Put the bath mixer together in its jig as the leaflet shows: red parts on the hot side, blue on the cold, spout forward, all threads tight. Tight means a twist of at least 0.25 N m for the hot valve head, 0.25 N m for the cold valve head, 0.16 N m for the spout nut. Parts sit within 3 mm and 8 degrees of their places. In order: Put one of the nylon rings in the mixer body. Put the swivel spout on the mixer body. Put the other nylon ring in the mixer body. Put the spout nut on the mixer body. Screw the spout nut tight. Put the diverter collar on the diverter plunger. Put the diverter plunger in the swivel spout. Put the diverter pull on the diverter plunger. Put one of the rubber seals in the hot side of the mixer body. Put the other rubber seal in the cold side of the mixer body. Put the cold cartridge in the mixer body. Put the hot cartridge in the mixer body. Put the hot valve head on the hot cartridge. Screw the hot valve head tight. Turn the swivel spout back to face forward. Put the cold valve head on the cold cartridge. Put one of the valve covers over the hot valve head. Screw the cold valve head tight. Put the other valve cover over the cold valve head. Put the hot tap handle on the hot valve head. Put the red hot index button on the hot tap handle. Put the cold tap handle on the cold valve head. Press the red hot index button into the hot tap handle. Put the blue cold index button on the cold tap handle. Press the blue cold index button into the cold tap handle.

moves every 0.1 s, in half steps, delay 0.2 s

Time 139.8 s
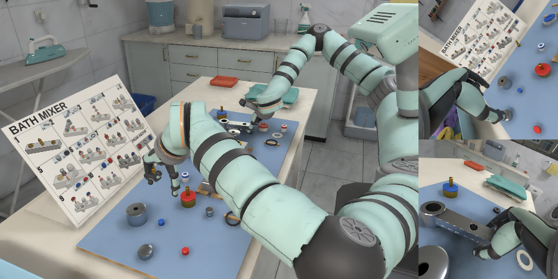C530 R536634510467593515539499592037t512505604i512573605m505537562e592556518 L473601379500600500582500443037t513495605i512427605m505463562e533570305

R481474507490498478500t500504500
R476484510491498481500
R471490512492498483500i500499500
R467496513494496486500
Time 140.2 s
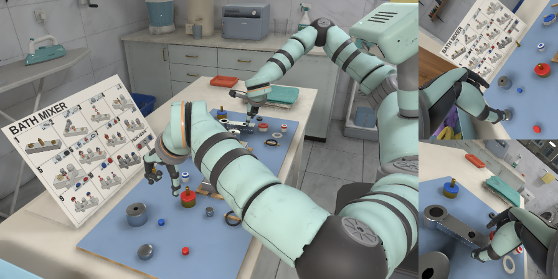C530 R533628511483598508539500592033t512508605i512570605m505537563e591553516 L473601379500600500582500443037t513495605i512427605m505463562e533570305

R466498515494496486500
R469496514494496486500
R483496509497498491500
hold
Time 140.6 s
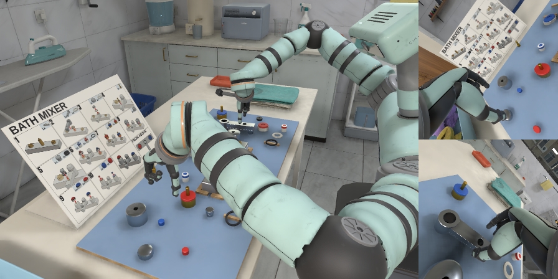C530 R526628514496600502537500593032t512509604i512570606m505537563e585555511 L473601379500600500582500443037t513495605i512427605m505463562e533570305

R502498501
hold
hold
Rt500498500i501503500m500500503
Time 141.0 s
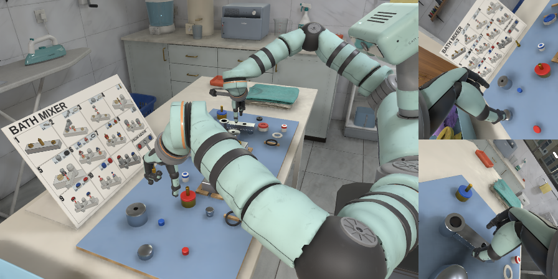C530 R524627515500600500536500593032t512509604i512570606m505537563e582555509 L473601379500600500582500443037t513495605i512427605m505463562e534570305

Rt500492501i502509501m499501518
Rt500486500i504514500m499519535
Rt500484499i504513499m499546537
Rt500488498i502510498m499544523
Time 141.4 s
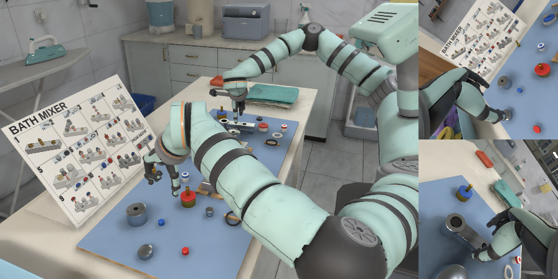C530 R523627515500600500536500593040t512504605i514577606m504536575e582555509 L473602379500600500582500443037t513495605i512427605m505463562e533570305

Ri502506499m499532507
Rm500516499
Rm500508499
hold
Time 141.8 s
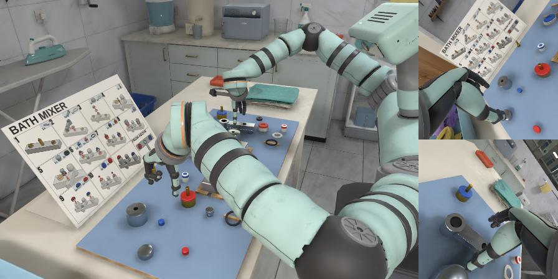C530 R523627515500600500536500593081t512490603i517588604m503584606e582555509 L473602379500600500582500443037t513495605i512427605m505463562e533570305

hold
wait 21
R502500501500496500500t500507501i500495500m500495500
R499502502500492500500t500509501i500492500m500492500
R498504501500490500500t500508501i500490500m500488500
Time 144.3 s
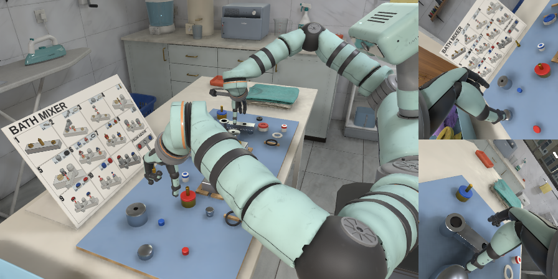C530 R523627515500600500536500593081t512489603i518588605m503589605e582555509 L473602379500600500582500443037t513495605i512427605m505463562e533570305

R498506501500492500500t500508500i500493499m500488500
R498506501499492502500t500511500i500491499m500488500
R498506499499492502500t500505500i500499500m500499500
R500510500500494500500t501516500i500490500m500496500
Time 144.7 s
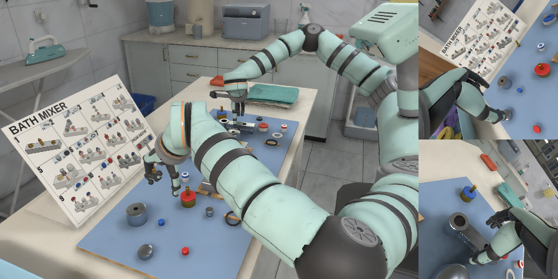C530 R522629515501600500530499595065t513499604i518576606m503577605e582556510 L473602379500600500582500443037t513495605i512427605m505463562e533570305

R502516501t500504500i500496500m500497500
R502518501t500509500i500494500m500496500
R502518501t500498500i500501500
R502516501
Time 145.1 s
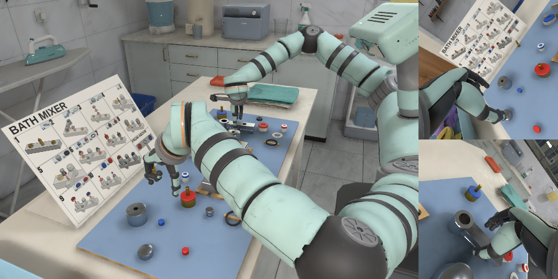C530 R522632515500600500526500597044t513512605i518567605m504571605e582558510 L473602379500600500582500443037t513495605i512427605m505463562e533570305

R502514501
R502508501
R504502501
hold
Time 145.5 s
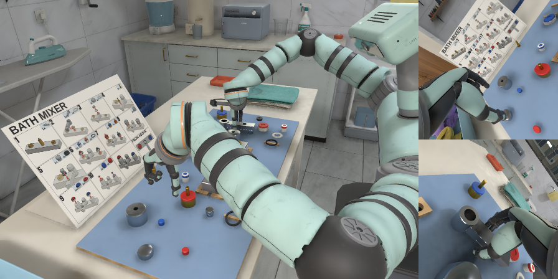C530 R522636515500600500526500597045t513511605i518568605m504569605e581560511 L473602379500600500582500443037t513495605i512427605m505463562e533570305

hold
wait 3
R500496500
hold
R502498501
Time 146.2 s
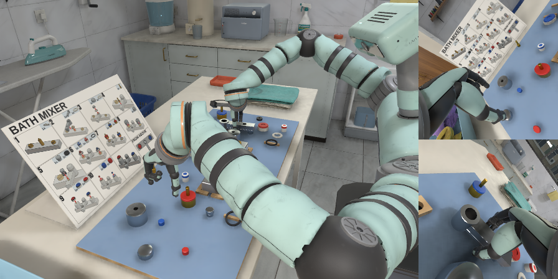C530 R522637515500600500526500597045t513511605i518568605m504569605e581560511 L473602379500600500582500443037t513495605i512427605m505463562e533570305

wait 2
Rt500503500i500497500m500497500
Rt500505500i500495500m500495500
Ri500495500m500495500
Rt500504500i500495500m500495500
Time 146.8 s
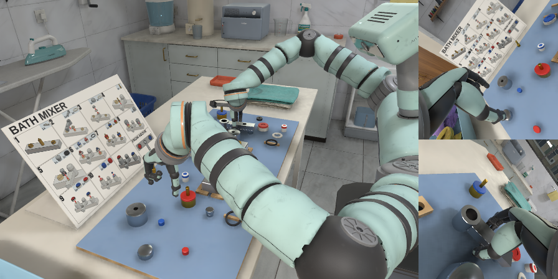C530 R521637515500600500526500597045t513511605i518568605m504569605e580561511 L473602379500600500582500443037t513495605i512427605m505463562e533570305

Rt500504500i500494500m500495500
Rt500504500i500494500m500495500
Rt500504500i500494500m500495500
Rt500505500i500500499m500495500
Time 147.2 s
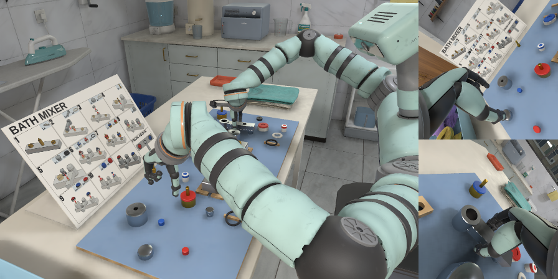C530 R521637515500600500526500597033t513516605i518561606m504562605e580561511 L473602379500600500582500443037t513495605i512427605m505463562e533570305

Rt500505500m499500500
Rt500501500i500497500m500499500
Rt501512497i500489498m500495498
Rt502524492i499481495m501490497
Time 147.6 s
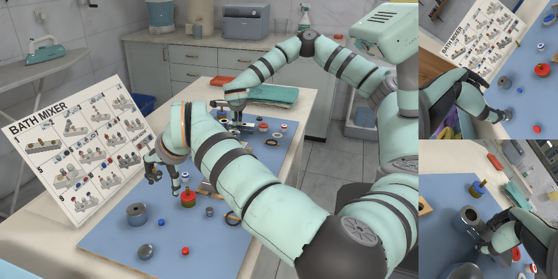C530 R521637515500600500526500597026t513520605i518559605m503558606e580561511 L473602379500600500582500443037t513495605i512427605m505463562e533570305

Rt503532486i499477491m501487495
hold
Rt503532486i499477491m500488495
hold
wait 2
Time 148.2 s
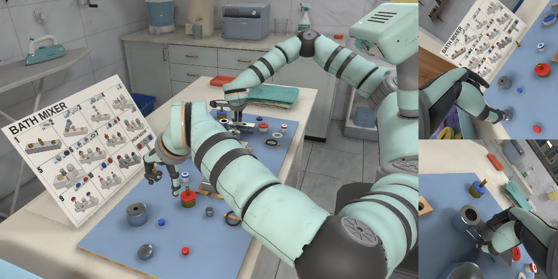C530 R521637515500600500526500597022t513522605i518557605m504557605e580561511 L473602379500600500582500443037t513495605i512427605m505463562e533570305

R502494501
R502492501
R502490501
R504488501
R504488501
R502490501
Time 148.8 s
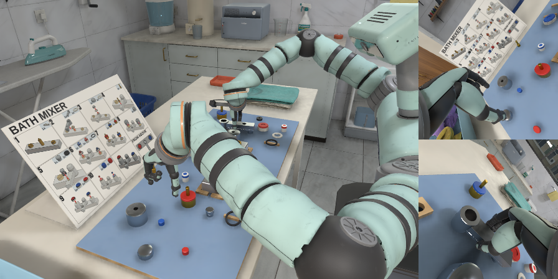C530 R521636515500600500526500597022t513522605i518557605m504557605e581560511 L473602379500600500582500443037t513495605i512427605m505463562e534570305

R502492501
hold
hold
hold
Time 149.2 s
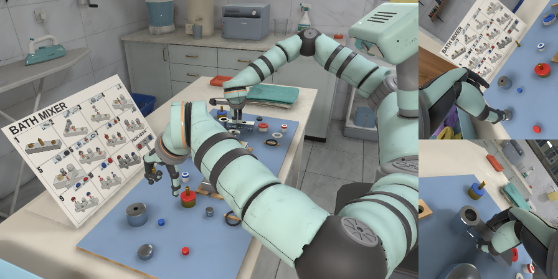C530 R521635515500600500526500597022t513522605i518557605m504557605e581560510 L473602379500600500582500443037t513495605i512427605m505463562e534570305

hold
R504488501
R504484501
R502482499
R502480499
R504472499
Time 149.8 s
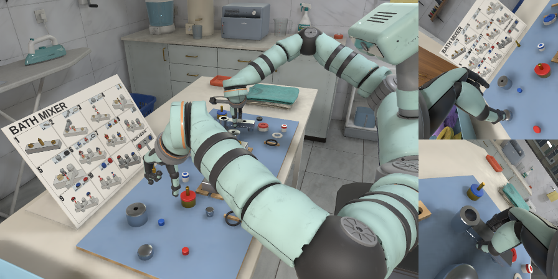C530 R521634515500600500526500597022t513522605i518557605m504557605e581559510 L473602379500600500582500443037t513495605i512427605m505463562e534570305

R504464499
R504462499
R505462497
R506464493
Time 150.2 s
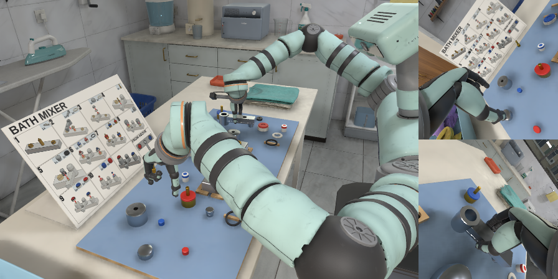C530 R521629515500600500526500597022t513522605i518557605m504557605e583556510 L473602379500600500582500443037t513495605i512427605m505463562e534570305

R508468488
R506474479500502500500
R507480469500506500500
R509484461500506500500
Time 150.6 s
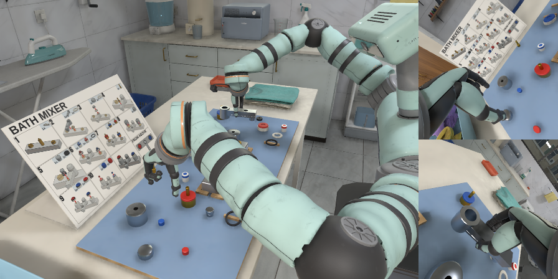C530 R522622513500600500526500597022t513522605i518557605m504557605e585552509 L473602379500600500582500443037t513495605i512427605m505463562e533570305

R511486455500506500500
R511486455e487500486
R511484455500504500500
R510484453500506500500
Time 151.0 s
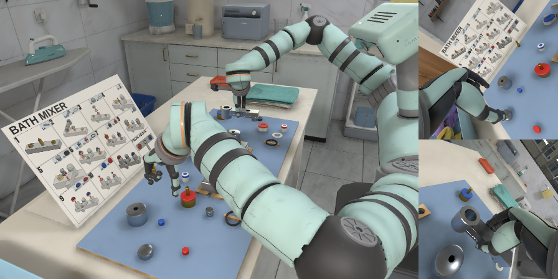C530 R524619505500600500530500595022t513522605i518557605m504557605e583549505 L473602379500600500582500443037t513495605i512427605m505463562e533570305

R510484451500506500500
R510486453498506499500
R511488455498506499500
R511488455500504500500
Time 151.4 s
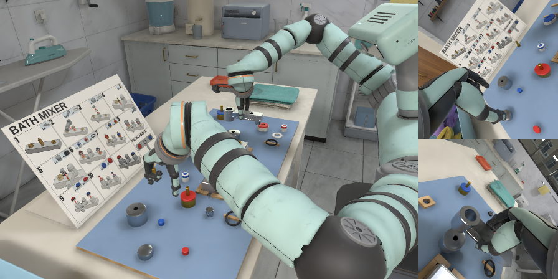C530 R525616495500600501533499594022t513522605i518557605m504557605e581548501 L473602379500600500582500443037t513495605i512427605m505463562e533570305

R509486455500504500500
R509486455500506500500
R507488454
R503490453498502499500
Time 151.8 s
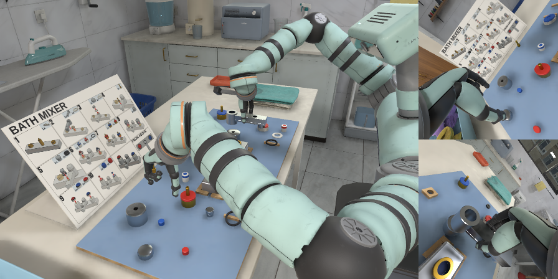C530 R527614484500600501537499593022t513522605i518557605m504557605e579546496 L473602379500600500582500443037t513495605i512427605m505463562e533570305

R499492454
R495492455
R493492452
R493492452
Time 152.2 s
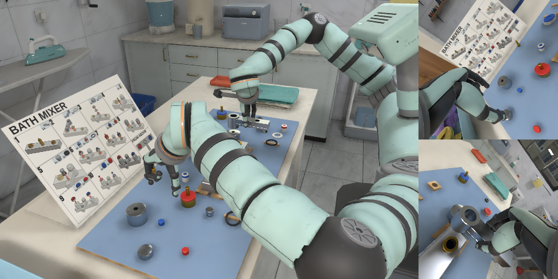C530 R527613474500600500539500592022t513522605i518557605m504557605e576545490 L473602379500600500582500443037t513495605i512427605m505463562e533570305

R493490454
R493490452
R493492452
R494492457
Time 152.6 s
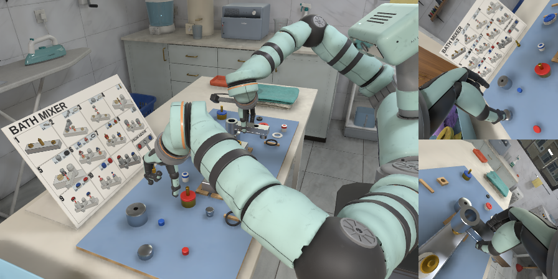C530 R525612463500600500539499592022t513522605i518557605m504557605e573546482 L473602379500600500582500443037t513495605i512427605m505463562e533570305

R495494461
R495496467
R497498476
R497500482
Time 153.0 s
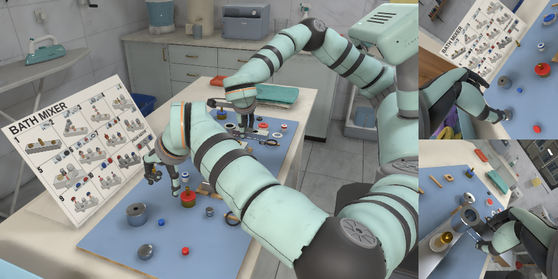C530 R522611452501600500539500592022t513522605i518556605m504557605e569547472 L473602379500600500582500443037t513495605i512427605m505463562e533570305

R498500487
R500498494
hold
Rt505532485i498476490m500488496
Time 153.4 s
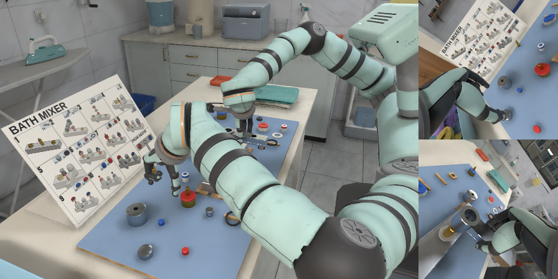C530 R521612448500600500539500592022t513522605i518556605m504557605e568548469 L473602379500600500582500443037t513495605i512427605m505463562e533570305

R504496501
hold
hold
R502496501501496502500t500532486m501492497
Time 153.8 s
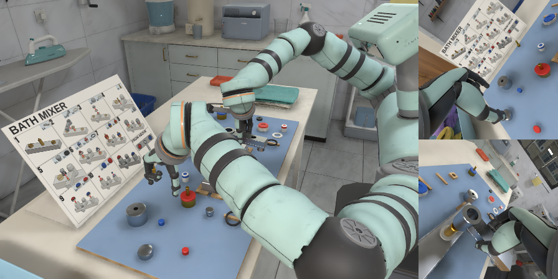C530 R521612448500600500539500592021t515522605i514557605m503555605e568548469 L473602379500600500582500443037t513495605i512427605m505463562e533570305

R502498501501492502500
R502498501501490502500t498532486
R501498502499490502500
R501500502t497532486
